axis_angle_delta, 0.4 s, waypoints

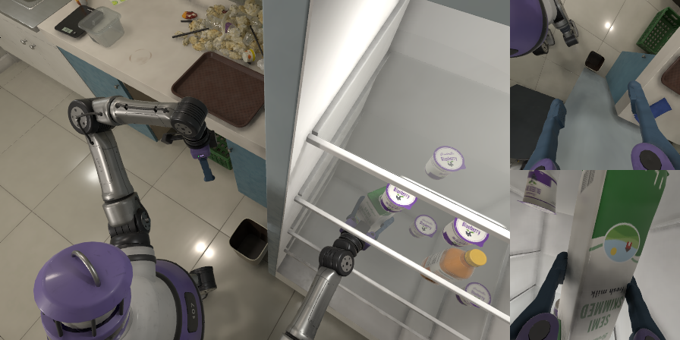R 775 144 145, 80 56 -20, -58 82 0, 80. L 316 370 249, 0 0 -100, 0 100 0, 100. Camera 402 -76 1010, 5 45 -89, 98 -20 -4

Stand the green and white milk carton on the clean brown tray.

right position: -13.6 -6.1 1.1; rotation: -0.01 0.00 1.00 16.5; gripper: 7.2
left position: -0.2 -5.9 1.8; rotation: -0.12 -0.78 -0.61 16.7
